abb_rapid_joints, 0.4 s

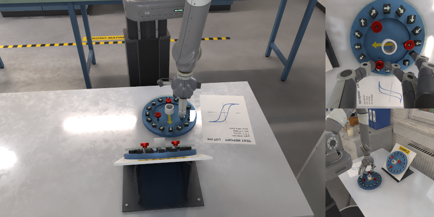R joints -18 54 -5 133 -24 -9 -122, 377 67 810, -1 -1 -100, -96 27 0, 21, tips 0 -24 176, 30 95 176, 0 20 178, -30 95 176. Torso joints 901. Base. Camera 1176 -184 1600, -71 15 -69, 20 98 1
MoveAbsJ [-17.5,54.3,-4.7,133.1,-23.9,-8.7,-121.7], vmax, fine, tool0;
g_MoveTo 21.1;
Set_thumb [0.0,-24.1,175.7];
Set_index [30.3,95.0,175.6];
Set_middle [0.0,20.3,177.8];
Set_ring [-30.3,94.5,176.1];
Set_torso [901.0];
Set_base [0.0,0.0,0.0];

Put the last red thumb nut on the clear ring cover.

MoveAbsJ [-16.3,54.5,-4.1,133.2,-24.2,-9.7,-121.7], vmax, fine, tool0;
g_MoveTo 6.4;
Set_thumb [0.0,-17.8,173.6];
Set_index [30.3,95.1,175.5];
Set_middle [0.0,10.0,174.0];
Set_ring [-30.3,94.4,176.2];
